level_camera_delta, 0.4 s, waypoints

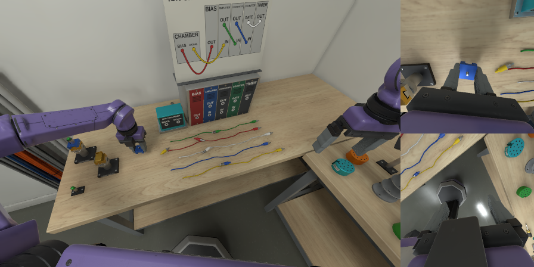R 367 332 227, 0 100 0, 100 0 -8, 94. L -268 554 375, 1 100 0, 100 -1 6, 35. Base. Camera 602, 0 77 64, 100 0 0

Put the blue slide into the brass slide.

R500500499500500500500 L456420444500487501490 B500500500
